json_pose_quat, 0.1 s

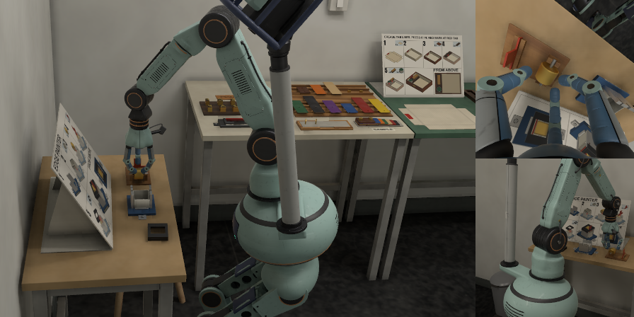R 370 -68 58, 0 0 -100, -22 97 0, 37, tips 0 -49 147, 14 8 147, -13 8 147. Base. Camera 58 1766 1070, 0 -89 -46, -100 -4 8
{"arm": {"position": [0.370, -0.068, 0.058], "rotation": [0.000, -0.112, 0.994, 0.001], "gripper": 0.037, "thumb": [0.000, -0.049, 0.147], "index": [0.014, 0.008, 0.147], "middle": [-0.013, 0.008, 0.147]}, "base": [0.000, 0.000, 0.000]}

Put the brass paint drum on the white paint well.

{"arm": {"position": [0.370, -0.068, 0.043], "rotation": [0.001, -0.112, 0.994, 0.001], "middle": [-0.014, 0.008, 0.147]}}
